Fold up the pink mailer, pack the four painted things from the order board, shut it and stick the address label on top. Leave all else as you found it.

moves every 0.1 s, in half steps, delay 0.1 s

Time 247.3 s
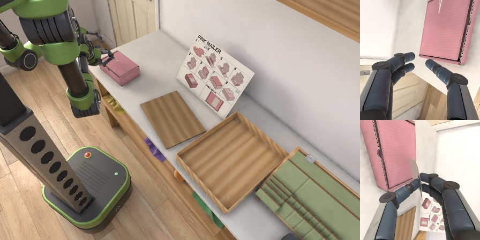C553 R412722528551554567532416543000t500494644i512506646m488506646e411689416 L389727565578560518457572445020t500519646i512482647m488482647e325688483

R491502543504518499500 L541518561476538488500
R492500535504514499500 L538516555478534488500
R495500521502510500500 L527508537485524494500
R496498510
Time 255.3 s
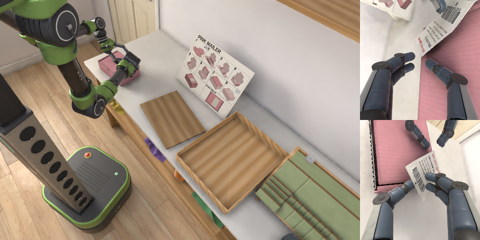C553 R433746529496562578563441550016t500485644i512518646m488518647e415689415 L424746558583554486448567447019t500519646i512482647m488482647e343678505

Rt500493502
Rt500492503
R500506500t500494502i500497500m500495500 L499508496
R500502498t500496502i500496501 L498500498t500512502
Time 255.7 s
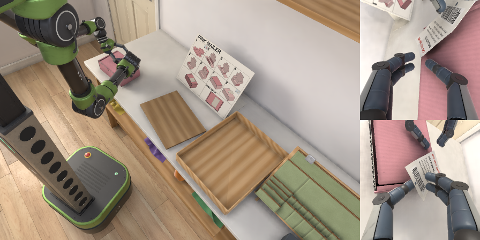C553 R434746529496562578564441550016t500484644i512518646m488518647e415689415 L424746558583554486448567447019t500519646i512482647m488482647e343678505

R500496498m500495500 L494490501
R498484498i500495500m500494500 L484478512
R497470495i500494500m500494500 L472470524
R491452495499504494500t500499500i500494499m500494499 L460466536t500505501
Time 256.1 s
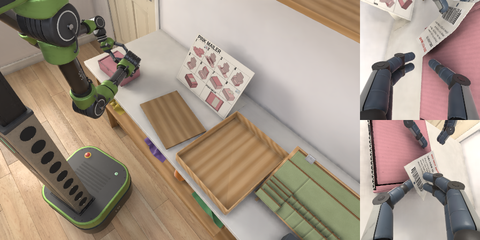C553 R434745529496563578564442550013t500482646i512513647m488511647e415690414 L423744559583554486447566447028t500527647i512482647m488482647e343679505

R485440494498506490500i500494500m500494500 L453466543t500494499
R481430493499510484500i500494500 L448470547t500490498
R478426497499512482500t500501500i500499500m500500499 L450472545
R473430502498516475500t500505498i500498498m500498498 L460476538t500494499
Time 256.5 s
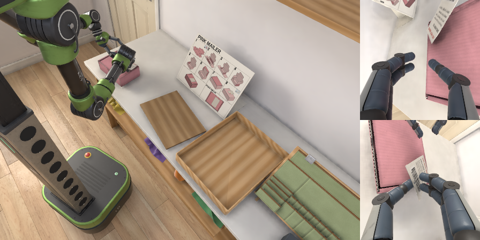C553 R432735528503564577562438549007t500481645i512506647m488505647e414690412 L416739567583554486448567447024t500523646i512482647m488482647e340678507

R466438509496520471500t500509497i500497497m500496497 L467482529
R457454516495522467500t500510496i500495497m500494497 L479488517
R450470523495524465500
R447484530495524465500t500503499m500497499
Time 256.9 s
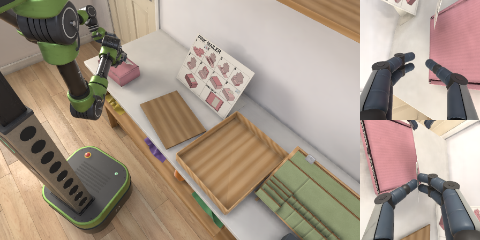C553 R427726530522563574556429544000t500489643i512504644m488503644e413690411 L411736571583554486448567447020t500519646i512482647m488482647e339677510

R444494532495524465500i500497499 L500498500
R444498534495524465500t500503499
R444500534495524465500t500504499i500497499m500497499
R451498529497522467500m500496499
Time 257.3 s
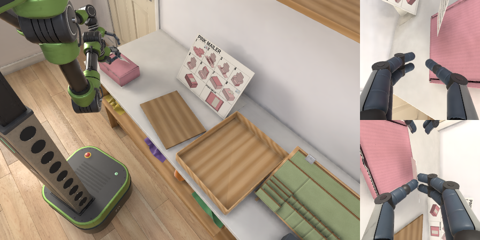C553 R418724535545559567546420539000t500489643i512503644m488502644e412689418 L410736572583554486448567447020t500519646i512482647m488482647e339677511

R460496524498518473500i500496499
R474496514499510482500t500505498
Ri500495498m500495498
R496498499498502498500t500506498
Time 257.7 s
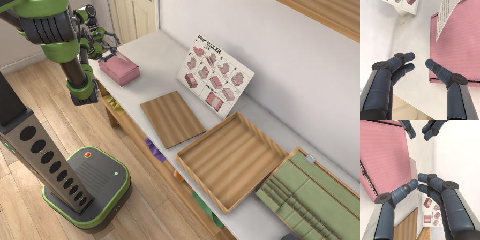C553 R412724539559552562537414536000t500489643i512503645m488502645e408688428 L410736572583554486448567447020t500519646i512482647m488482647e339677511

hold
hold
Ri500495498
R506512503 L507500491
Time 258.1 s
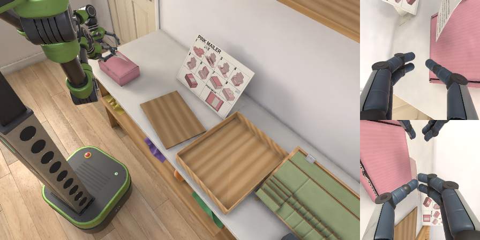C553 R412724539560552561537415536000t500489643i512503645m488502645e407687429 L410736572583554486448567447020t500519646i512482647m488482647e339677511

R517536511 L520504477
R522552514 L532508463
R517552509 L539510456
R506544499 L539512456
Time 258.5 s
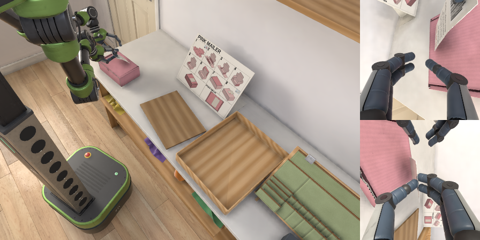C553 R414730541560552561537415537000t500489643i512503645m488502645e407687430 L414737568583554486448567447020t500519646i512482647m488482647e339677509

R495536491502500498500 L534512461
R490534486 L530510466
R486534484505500497500 L527508468
R486536484505498497500 L525508471
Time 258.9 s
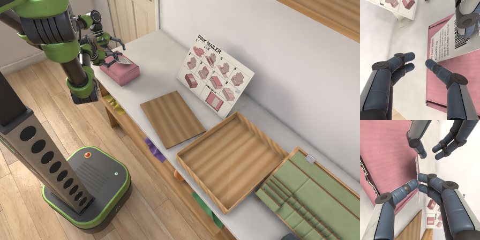C553 R414736540560551561537414536000t500489643i512503645m488502645e407687429 L420739562583554486448567447020t500519646i512482647m488482647e341679505

R488536484505498497500 L522506477
R490532488505500497500 L517504482
R493528491505500497500 L515504484
R495520495505500497500 L512510486
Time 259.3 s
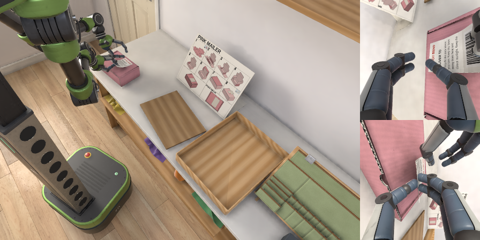C553 R412741538561548563535413534000t500489643i512503645m488502645e407688428 L423740559583554486448567447020t500519646i512482647m488482647e342679503

R499512496 L508520489
L503528492
L501530496
L500524498
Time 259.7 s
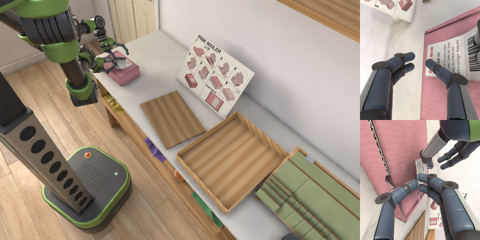C553 R412744538562546563533411532000t500489643i512503645m488502645e407688427 L424744557583554485448567447020t500519646i512482647m488482647e342679503

L500518500
L498512498t500501500
hold
L498502500t500505501
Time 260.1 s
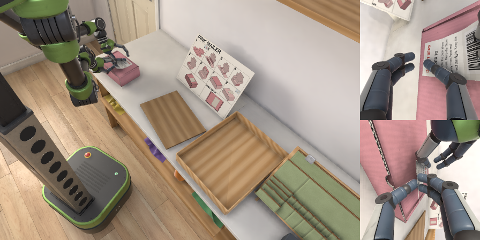C553 R412744538562546563533411532000t500489643i512503645m488502645e407688427 L424746557583553485448567447015t500515644i512482647m488482647e343679504

L496490497t500506502
L491482493t500507502
L482482483t500507502
L479488479498500500500t500502500
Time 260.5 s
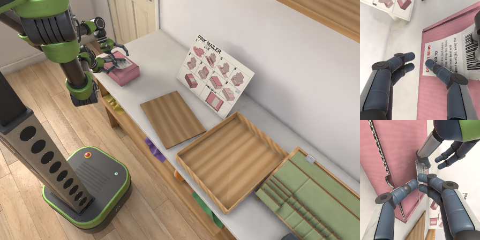C553 R412744538562546563533411532000t500489643i512503645m488502645e407688427 L424745557583554486448566447021t500520646i512482647m488482647e342679503

L477500476496498499500t500499500
L483512481
L490520486t500498500
L495520493498498500500
